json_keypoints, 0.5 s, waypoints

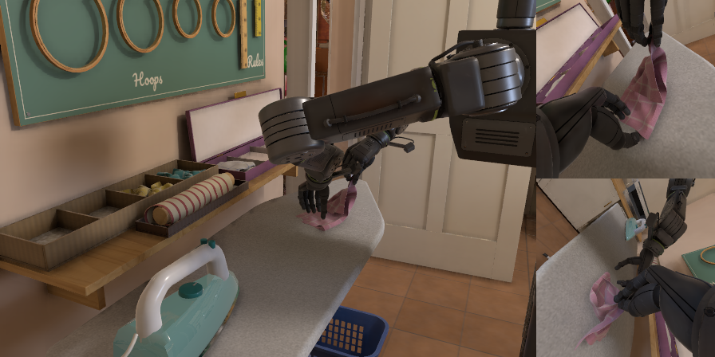R 392 -124 987, 39 6 -92, 15 98 13, 0, tips 11 37 104, 22 40 105, 2 40 106, -10 38 102, -23 40 92. L 431 -2 928, -8 -8 -99, -69 72 0, 32, tips 12 -18 104, 18 -62 105, 4 -62 105, -11 -62 102, -23 -64 92. Base. Camera -9 1013 1366, 48 -82 -30, -86 -50 0
{"right": {"points": [344.8, -131.2, 1096.7, 390.5, -133.8, 985.3, 393.5, -114.2, 987.9], "thumb": [11.3, 37.2, 103.5], "index": [22.1, 39.6, 104.7], "middle": [1.6, 40.1, 106.2], "ring": [-10.3, 38.3, 102.1], "little": [-23.2, 39.9, 91.9]}, "left": {"points": [440.0, 6.7, 1047.3, 412.7, 16.5, 928.0, 448.5, -21.1, 928.0], "thumb": [12.5, -17.6, 104.3], "index": [17.6, -61.7, 105.2], "middle": [3.6, -62.4, 105.1], "ring": [-10.9, -62.0, 101.9], "little": [-22.7, -63.8, 92.0]}, "base": [0.0, 0.0, 0.000]}

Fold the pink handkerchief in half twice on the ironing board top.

{"right": {"points": [344.9, -131.3, 1096.3, 390.6, -133.9, 985.0, 393.5, -114.3, 987.5], "thumb": [15.0, 55.0, 95.3], "index": [17.0, 30.5, 100.6], "middle": [3.9, 32.3, 101.9], "ring": [-10.3, 39.1, 102.1], "little": [-23.1, 40.6, 91.9]}, "left": {"points": [426.8, 10.4, 1034.9, 399.4, 10.5, 915.4, 443.4, -13.2, 915.8], "thumb": [12.7, -18.3, 104.0], "index": [17.6, -61.3, 105.2], "middle": [3.3, -60.4, 105.1], "ring": [-10.9, -60.6, 102.4], "little": [-22.7, -63.5, 92.0]}, "base": [-0.1, -0.1, 0.000]}
